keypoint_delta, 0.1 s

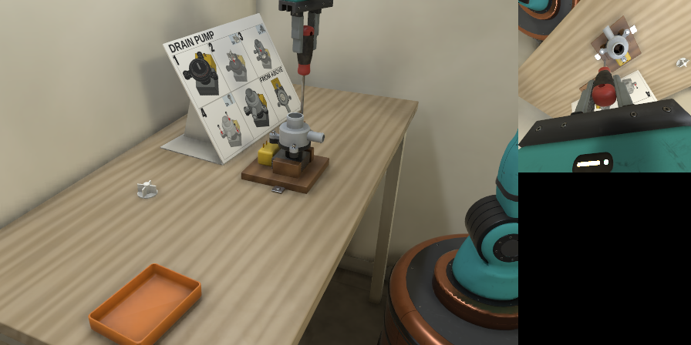R 94 249 1019, 0 100 0, -74 0 -67, 32. Camera 526, 0 48 88, 100 0 0

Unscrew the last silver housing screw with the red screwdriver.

R511503492503500469497500531
